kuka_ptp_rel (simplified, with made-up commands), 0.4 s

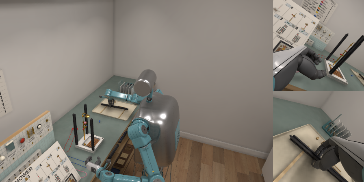R joints 60 31 -33 58 7 -96 89, 606 -466 27, 0 1 -100, 9 -100 0, 27, tips 15 26 124, 21 68 125, 4 68 126. L joints -28 14 38 126 101 -53 11, 348 303 111, 36 -89 -26, -93 -38 0, 31, tips 15 -23 125, 21 -70 125, 4 -70 125. Torso joints 253. Base. Camera -190 1142 1125, 28 -85 -46, -94 -34 6

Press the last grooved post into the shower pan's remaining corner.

R: GRIP(17.9)
R: SET_thumb({thumb_x -0.1, thumb_y 4.4, thumb_z -0.1})
R: SET_index({index_x 0.0, index_y -4.2, index_z 0.0})
R: SET_middle({middle_x 0.0, middle_y -5.9, middle_z -1.0})
L: GRIP(31.1)
